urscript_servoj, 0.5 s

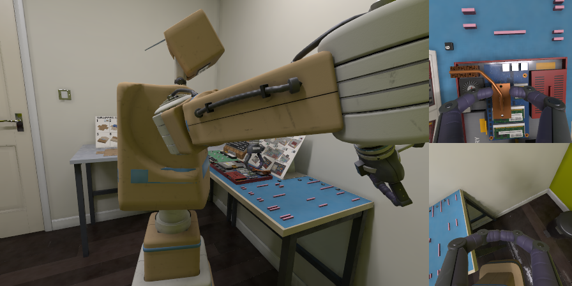R joints 118 62 -100 120 -66 -11 -108, 489 -319 213, 62 16 -77, -15 -93 -32, 0, tips 0 -6 129, 0 4 129. L joints 101 47 -110 80 -71 17 140, 445 351 49, 1 -20 -98, -97 -25 4, 25, tips 0 22 130, 0 -20 131. Torso joints 449. Base. Camera 19 -653 400, 18 97 -19, 98 -18 4
servoj([2.0600, 1.0867, -1.7537, 2.0857, -1.1448, -0.1894, -1.8794]) # right
rq_move(255) # right
set_thumb([0.000, -0.006, 0.129]) # right
set_index([0.000, 0.004, 0.129]) # right
servoj([1.7636, 0.8144, -1.9144, 1.4020, -1.2348, 0.3047, 2.4393]) # left
rq_move(204) # left
set_thumb([0.000, 0.022, 0.130]) # left
set_index([0.000, -0.020, 0.131]) # left
set_torso([0.449])
set_base([0.000, 0.000, 0.0000])

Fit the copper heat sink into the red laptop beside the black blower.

set_thumb([0.000, 0.010, 0.117]) # right
set_index([0.000, -0.020, 0.109]) # right
servoj([1.7166, 0.8706, -1.8936, 1.4190, -1.1630, 0.3010, 2.4191]) # left
rq_move(233) # left
set_thumb([0.000, 0.015, 0.127]) # left
set_index([0.000, -0.007, 0.125]) # left
set_base([0.000, 0.000, 0.0003])
